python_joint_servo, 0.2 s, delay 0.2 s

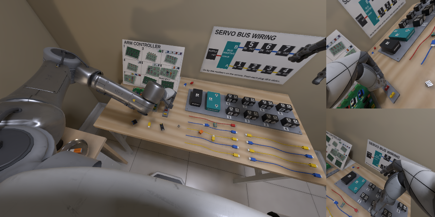R joints 56 94 -43 97 -71 59 -166, 584 -367 389, -5 29 -95, 99 17 0, 104, tips 9 -10 133, 25 112 135, 6 113 135, -11 113 131. L joints 67 52 -98 126 17 -62 92, 550 85 78, 3 -1 -100, -93 36 -3, 0, tips 16 -38 134, 17 -61 135, 7 -48 69, -11 -45 61. Torso joints 753. Base. Head 14 54. Camera 126 16 641, 56 15 -82, 25 -97 0
right.servo_j([0.972, 1.637, -0.756, 1.694, -1.236, 1.026, -2.899])
right.gripper.move(0.104)
right.move_thumb(0.009, -0.010, 0.133)
right.move_index(0.025, 0.112, 0.135)
right.move_middle(0.006, 0.113, 0.135)
right.move_ring(-0.011, 0.113, 0.131)
left.servo_j([1.162, 0.915, -1.717, 2.199, 0.300, -1.077, 1.610])
left.gripper.move(0.000)
left.move_thumb(0.016, -0.038, 0.134)
left.move_index(0.017, -0.061, 0.135)
left.move_middle(0.007, -0.048, 0.069)
left.move_ring(-0.011, -0.045, 0.061)
torso.move(0.753)
base.move(0.000, 0.000, 0.000)
head.move(0.250, 0.950)

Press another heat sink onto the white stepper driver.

right.servo_j([0.970, 1.637, -0.756, 1.694, -1.235, 1.024, -2.901])
right.move_middle(0.007, 0.113, 0.135)
left.servo_j([1.125, 1.059, -1.676, 2.134, 0.344, -1.033, 1.659])
left.move_thumb(0.018, -0.052, 0.130)
left.move_index(0.020, -0.047, 0.130)
left.move_middle(0.007, -0.048, 0.068)
left.move_ring(-0.011, -0.046, 0.060)
head.move(0.252, 0.949)
